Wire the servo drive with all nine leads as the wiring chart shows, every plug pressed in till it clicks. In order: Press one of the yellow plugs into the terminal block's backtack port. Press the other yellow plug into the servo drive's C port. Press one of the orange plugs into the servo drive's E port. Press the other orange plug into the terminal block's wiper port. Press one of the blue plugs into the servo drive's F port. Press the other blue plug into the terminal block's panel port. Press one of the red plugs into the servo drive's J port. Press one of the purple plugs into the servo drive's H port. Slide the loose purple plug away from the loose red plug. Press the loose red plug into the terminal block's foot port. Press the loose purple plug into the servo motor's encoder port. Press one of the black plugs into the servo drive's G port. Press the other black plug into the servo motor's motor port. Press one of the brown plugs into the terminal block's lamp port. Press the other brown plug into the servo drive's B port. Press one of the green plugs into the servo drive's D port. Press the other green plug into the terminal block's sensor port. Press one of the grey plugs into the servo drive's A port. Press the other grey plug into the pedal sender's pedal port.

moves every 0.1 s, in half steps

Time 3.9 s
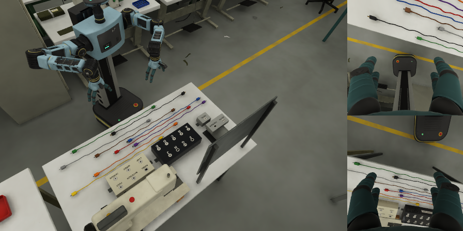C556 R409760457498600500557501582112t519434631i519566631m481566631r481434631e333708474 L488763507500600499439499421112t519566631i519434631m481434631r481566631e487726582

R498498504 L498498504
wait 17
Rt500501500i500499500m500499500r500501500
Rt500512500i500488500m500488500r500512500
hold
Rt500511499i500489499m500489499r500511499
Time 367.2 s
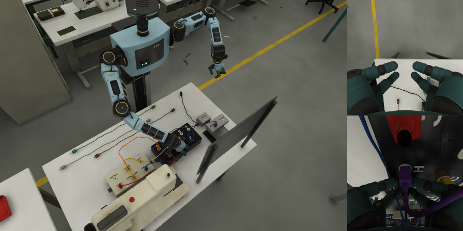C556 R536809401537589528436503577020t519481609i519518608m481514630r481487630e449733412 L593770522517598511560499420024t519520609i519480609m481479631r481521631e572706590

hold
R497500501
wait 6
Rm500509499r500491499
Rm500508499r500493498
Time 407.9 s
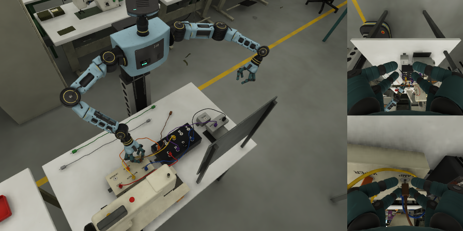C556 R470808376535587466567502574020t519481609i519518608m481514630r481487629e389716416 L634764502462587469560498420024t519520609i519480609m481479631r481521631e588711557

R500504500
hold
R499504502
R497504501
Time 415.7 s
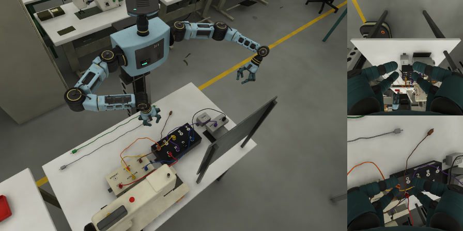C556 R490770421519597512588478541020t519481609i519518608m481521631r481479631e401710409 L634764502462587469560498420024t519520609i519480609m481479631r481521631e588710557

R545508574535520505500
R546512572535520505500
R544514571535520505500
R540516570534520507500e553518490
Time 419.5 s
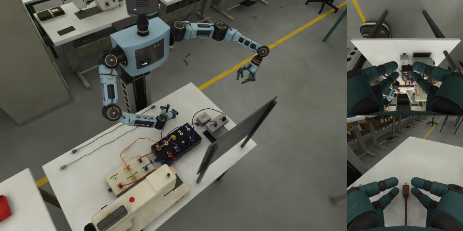C556 R518818473532549581593497464020t519481609i519518608m481521631r481479631e432752421 L634764502462587469560498420024t519520609i519480609m481479631r481521631e588710557

R498514499
R497514501
R497514501
hold
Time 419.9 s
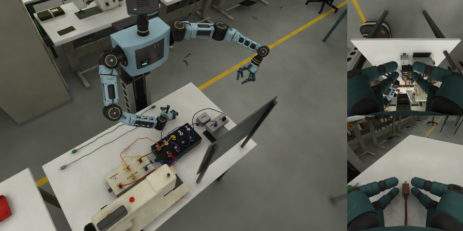C556 R518821473532549581593497465020t519481609i519518608m481521631r481479631e432753422 L634764502462587469560498420024t519520609i519480609m481479631r481521631e588710557

hold
hold
R497500501
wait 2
R499500502
R501500503
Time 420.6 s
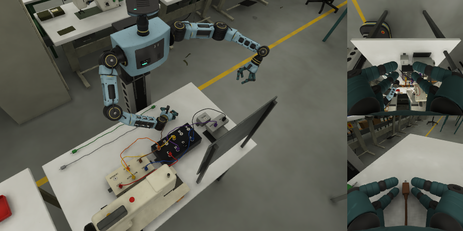C556 R518821473532550581593497465020t519481609i519518608m481521631r481479631e432753422 L634764502462587469560498420024t519520609i519480609m481479631r481521631e588710557

hold
hold
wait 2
Rm500489499r500511499
Rm500484494r500516494
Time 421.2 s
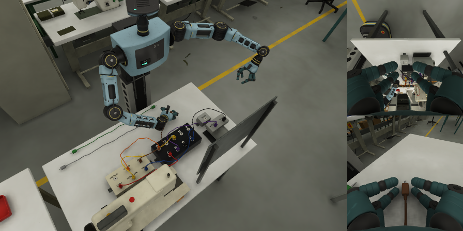C556 R518822473532550581593497465020t519481609i519518608m481519631r481481631e433753422 L634764502462587469560498420024t519520609i519480609m481479631r481521631e588710557

Rm500484494r500516494
Rm500484493r500516493
Rm500484493r500516493
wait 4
R497482501498498499500
R496464500496498498500
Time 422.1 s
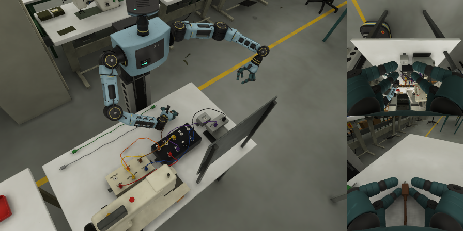C556 R518821473532550581594497465020t519481609i519518608m481513629r481487629e433753422 L634764502462587469560498420024t519520609i519480609m481479631r481521631e588710557

R496442498495496497500
R497426496490496498500e492456461
R501418494483492499500
R505416494475488497500
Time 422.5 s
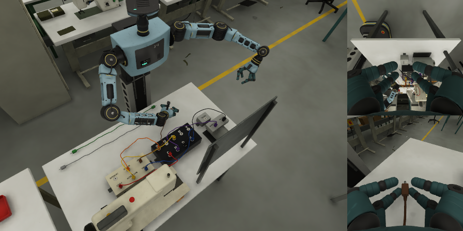C556 R518810473531554578594494467020t519481609i519518608m481513629r481487629e431747416 L634764502462587469560498420024t519520609i519480609m481479631r481521631e588711557

R511418492469484496500
R518420489466484497500
R523424484464482496500
R529428480464482496500
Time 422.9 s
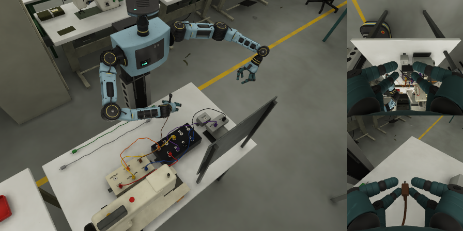C556 R521797471525568569597487477020t519481609i519518608m481513629r481487629e435736410 L634764502462587469560498420024t519520609i519480609m481479631r481521631e588711557

R532430479464482496500
R533432478464484496500e555434486
R533434476464484496500
R532438475462484496500
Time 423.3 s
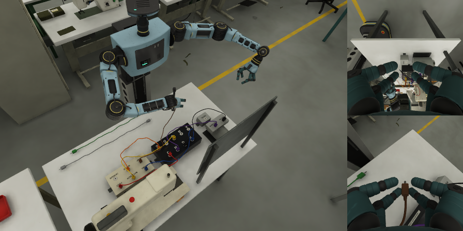C556 R527787466521580556598482490020t519481609i519518608m481513629r481487629e443726408 L634764502462587469560498420024t519520609i519480609m481479631r481521631e588711557

R529438476462484496500
R527436475462484496500
R523434473463484498500
R523434469463484498500
